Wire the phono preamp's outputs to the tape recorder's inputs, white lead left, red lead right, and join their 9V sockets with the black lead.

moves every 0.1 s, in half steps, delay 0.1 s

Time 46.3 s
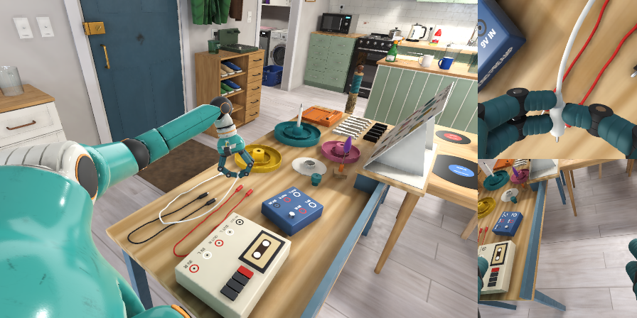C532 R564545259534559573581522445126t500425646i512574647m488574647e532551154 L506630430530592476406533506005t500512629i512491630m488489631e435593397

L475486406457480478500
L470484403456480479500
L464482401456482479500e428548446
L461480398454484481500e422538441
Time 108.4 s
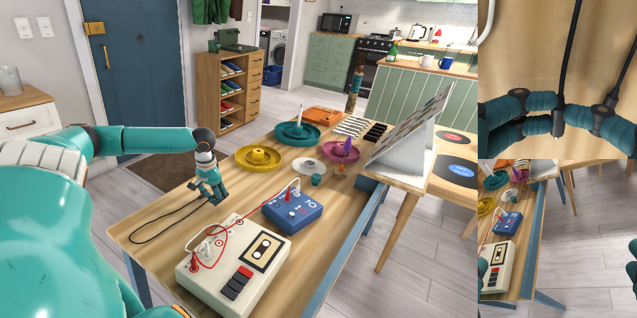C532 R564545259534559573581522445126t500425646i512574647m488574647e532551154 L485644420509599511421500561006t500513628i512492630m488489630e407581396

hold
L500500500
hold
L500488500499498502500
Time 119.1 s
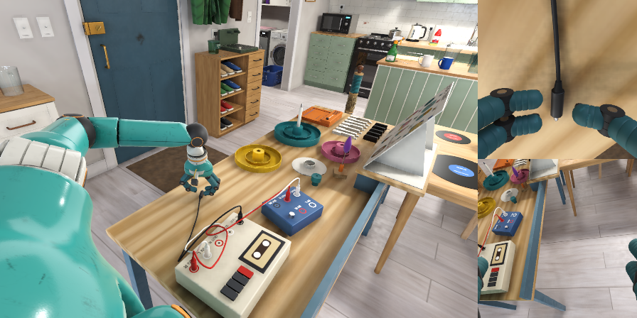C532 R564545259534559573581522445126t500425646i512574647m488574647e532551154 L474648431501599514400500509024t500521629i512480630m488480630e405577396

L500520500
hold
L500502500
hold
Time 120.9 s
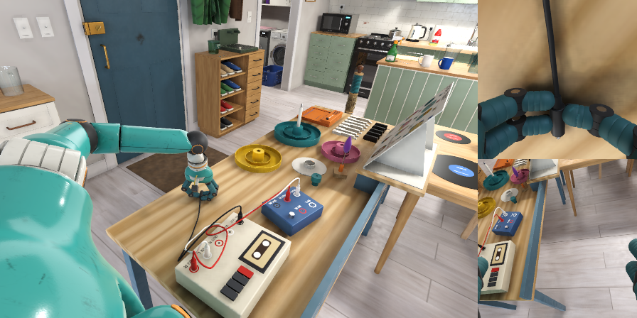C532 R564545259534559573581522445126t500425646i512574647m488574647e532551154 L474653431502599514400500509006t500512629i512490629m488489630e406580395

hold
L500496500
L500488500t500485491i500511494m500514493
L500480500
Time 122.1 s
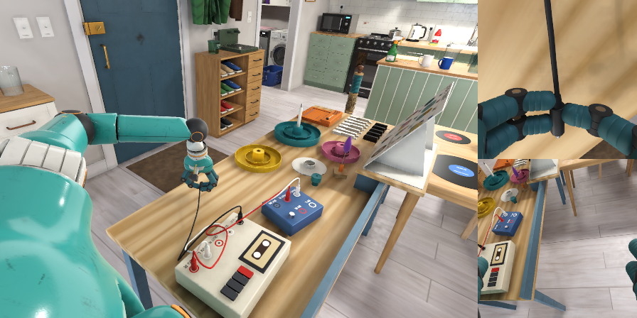C532 R564545259534559573581522445126t500425646i512574647m488574647e532551154 L474643431501599513400500509005t500512629i512490630m488489631e405574396

L500488500498500499500
L503470500497498498500
L510456500489492494500
L516454499480484490500
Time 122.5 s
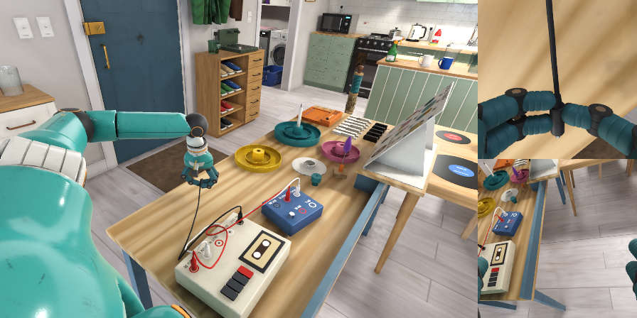C532 R564545258534559573581522445126t500425646i512574647m488574647e532551154 L475637431503599510400502506005t500512629i512490630m488489631e405573397

L530460497474480485500
L548468493470476483500
L559474492466474482500
L563480490464474481500
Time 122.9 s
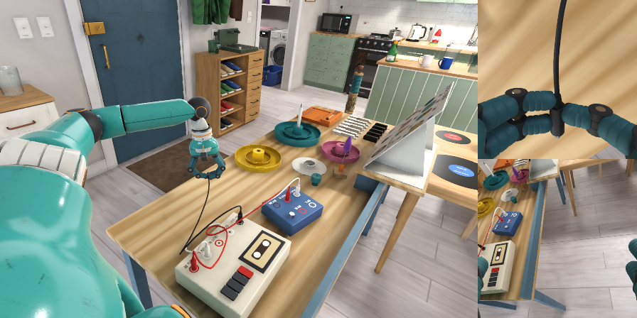C532 R564545259534559573581522445126t500425646i512574647m488574647e532551154 L483630430513599492401513490005t500512629i512490630m488489631e409574398

L562482487464474481500
L562480487463476480500
L564480488463476480500
L566480489463476480500
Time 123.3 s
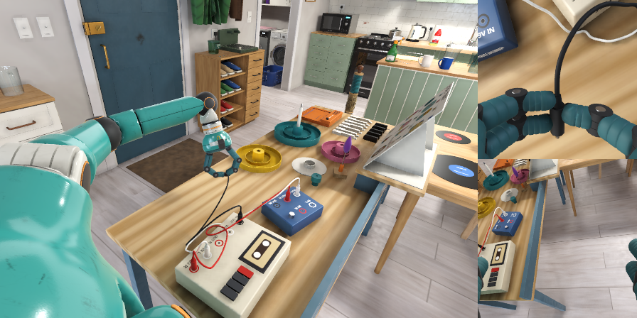C532 R564545259534559573581522445126t500425646i512574647m488574647e532551154 L498625426531590469408520466005t500512629i512491630m488489631e419579400

L564476491463478480500
L562474494461480478500
L559480494462482477500
L557494488462482477500
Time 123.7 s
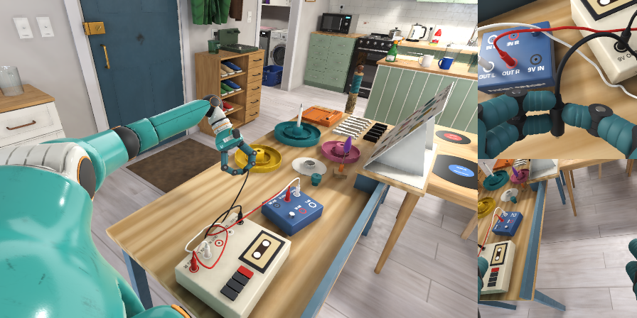C532 R564545259534559573581522445126t500425646i512574647m488574647e532551154 L514619423553568449420520444005t500512629i512491630m488489631e432587399

L553510482461482476500
L546524479462482474500
L541532476462484474500
L539534472464486475500
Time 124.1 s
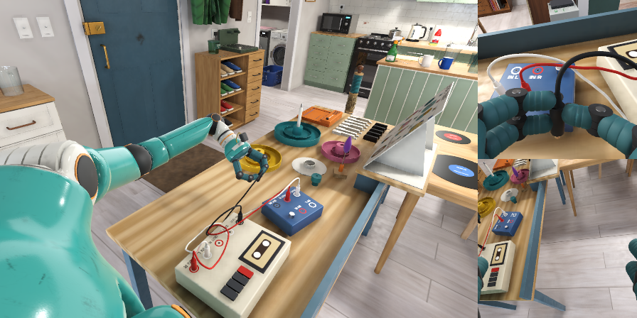C532 R564545259534559573581522445126t500425646i512574647m488574647e532551154 L524622419568544442430516430005t500512629i512491630m488489631e437596396

L539530472467486478500
L535524474470488483500
L531518476478492486500
L530512477489496492500
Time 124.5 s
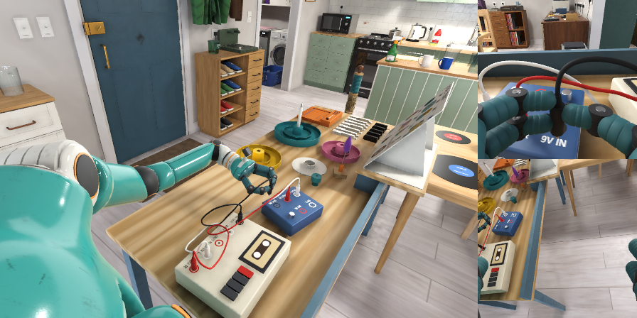C532 R564545259534559573581522445126t500425646i512574647m488574647e532551154 L533628412579516441439507421005t500512629i512491630m488489631e443609387

L522508484
L510504493
hold
hold
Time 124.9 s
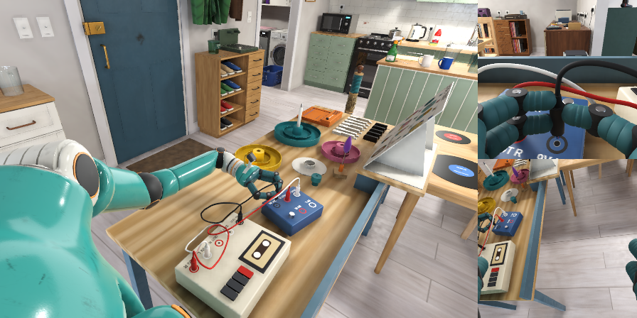C532 R564545259534559573581522445126t500425646i512574647m488574647e532551154 L536629410580514441440506420005t500512629i512491630m488489631e444611386

L500508500
L502516501
L503514500
L504510498
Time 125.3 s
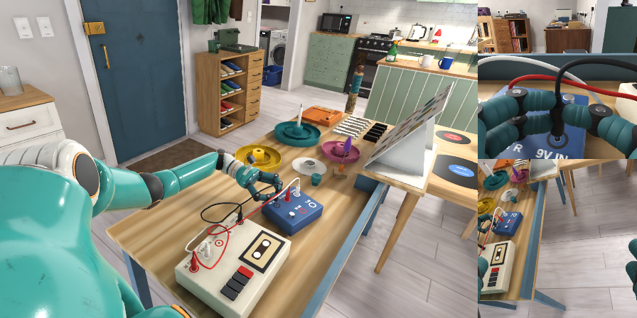C532 R564545259534559573581522445126t500425646i512574647m488574647e532551154 L536631410580514441440506420005t500512629i512491630m488489631e445611386

L504508498
L504508498
L504508498
L501508498
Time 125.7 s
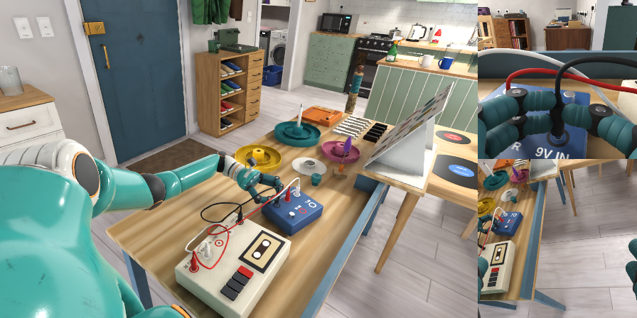C532 R564545259534559573581522445126t500425646i512574647m488574647e532551154 L537633410579514441440506420005t500512629i512491630m488489631e447611385

L500506500
L499504502
hold
hold
L499508502t500484489i500512493m500515491
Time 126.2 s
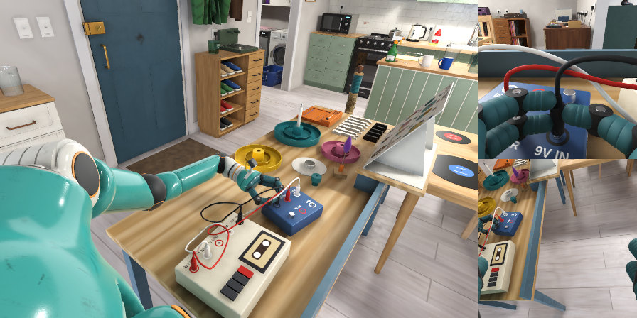C532 R564545258534559573581522445126t500425646i512574647m488574647e532551154 L537633410579514441440506420005t500512630i512491630m488489631e447611385

L499514502
L499518502
L499520502
L497518500
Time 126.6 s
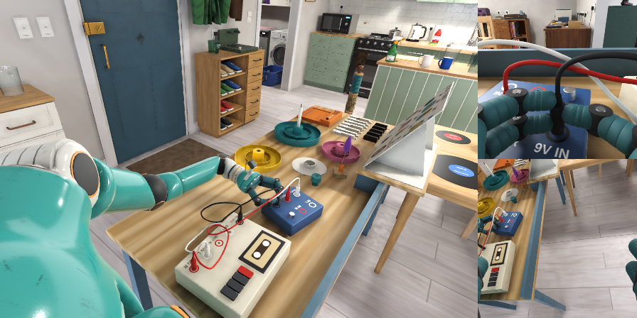C532 R564545258534559573581522445126t500425646i512574647m488574647e532551154 L537635410580514441440507420005t500512630i512491629m488489631e448611385

L499512502499500502500
L497504500
L497500500
L499496502
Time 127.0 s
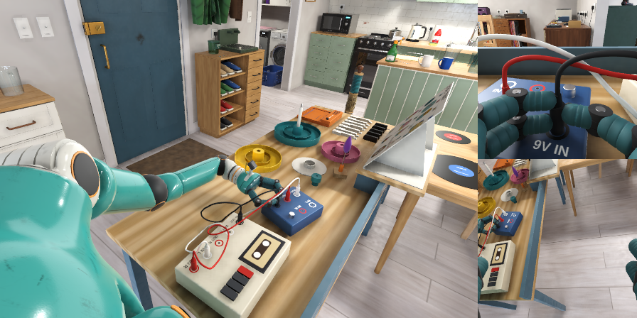C532 R564545259534559573581522445126t500425646i512574647m488574647e532551154 L537635410579514441440506420005t500512630i512491630m488489631e448611385

L499494502
L499496502
L499498502
hold
hold
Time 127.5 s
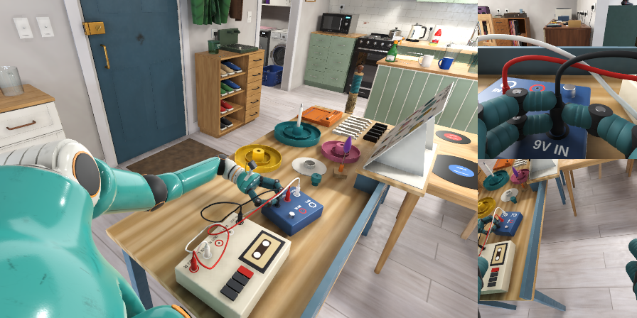C532 R564545259534559573581522445126t500425646i512574647m488574647e532551154 L537635410579514441440506420005t500512630i512491630m488489632e448611385

Li500512494m500515491
Lt500490493i500507496m500509494
Lt500500497i500497499m500499497
Lt500508501i500490501m500492499
Lt500509502i500489501m500491500
Lt500509501m500492501
L498504499t500504499i500496500m500496500
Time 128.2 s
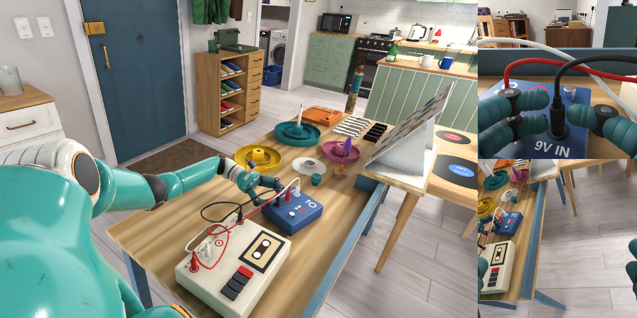C532 R564545259534559573581522445126t500425646i512574647m488574647e532551154 L537634410580514441440506420018t500518630i512483630m488483630e448611385

Lt500501499i500499500m500499500
Lt500499500
Lt500499500
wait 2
L482494514t500509501i500492500m500491500
